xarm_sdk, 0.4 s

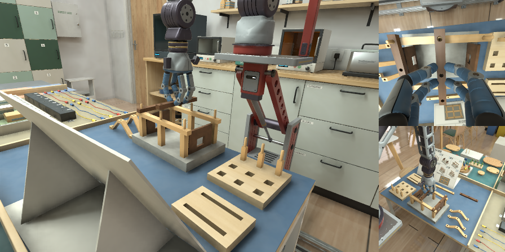R 591 -29 174, -1 0 -100, 5 100 0, 11, tips 18 -15 146, 18 13 145, -18 13 146, -18 -14 145. Base. Camera 1093 470 356, -70 -62 -36, -67 74 3
arm.set_servo_cartesian([591.3, -29.3, 174.4, 179.8, -0.3, 177.2])
arm.set_gripper_position(75)
arm.move_thumb(18.2, -14.7, 145.7)
arm.move_index(18.4, 12.5, 145.3)
arm.move_middle(-18.4, 13.1, 145.5)
arm.move_ring(-18.4, -14.3, 145.5)
base.move(0.0, 0.0, 0.0)

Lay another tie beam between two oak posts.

arm.set_servo_cartesian([592.1, -29.9, 171.8, 179.8, -0.3, 177.2])
arm.set_gripper_position(0)
arm.move_thumb(18.2, 10.7, 132.3)
arm.move_index(18.4, -22.1, 124.9)
arm.move_middle(-18.4, -20.4, 126.0)
arm.move_ring(-18.4, 19.6, 125.1)
